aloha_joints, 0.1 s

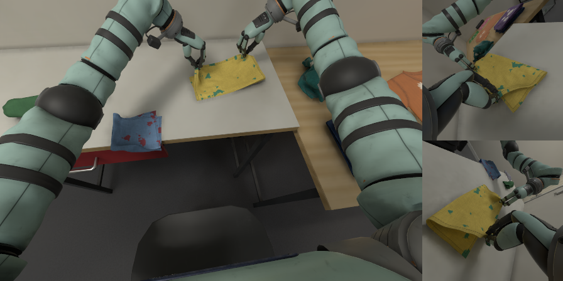R joints 85 37 -23 38 126 -120 -47, 673 -210 902, 13 5 -99, -17 98 2, 0, tips 13 38 102, 19 46 105, 3 44 104. L joints 87 16 -29 51 107 -101 -17, 632 -33 896, 0 -2 -100, -4 100 -2, 0, tips 14 -41 102, 18 -48 106, 2 -39 102. Torso joints 155. Base. Head -8 50. Camera 193 -12 1244, 43 -9 -90, -13 -99 3
[1.513, 0.285, -0.506, 0.893, 1.862, -1.760, -0.295, 0.00, 0.014, -0.041, 0.102, 0.018, -0.048, 0.106, 0.002, -0.039, 0.102, 1.477, 0.643, -0.396, 0.672, 2.205, -2.097, -0.823, 0.00, 0.013, 0.038, 0.102, 0.019, 0.046, 0.105, 0.003, 0.044, 0.104, 0.155, 0.000, 0.000, 0.000, -0.139, 0.872]

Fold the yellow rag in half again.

[1.500, 0.301, -0.510, 0.955, 1.872, -1.774, -0.260, 0.00, 0.018, -0.066, 0.086, 0.016, -0.023, 0.093, 0.004, -0.034, 0.099, 1.444, 0.670, -0.394, 0.762, 2.238, -2.110, -0.751, 0.00, 0.017, 0.064, 0.087, 0.016, 0.025, 0.094, 0.004, 0.035, 0.099, 0.155, 0.000, 0.000, 0.000, -0.139, 0.872]
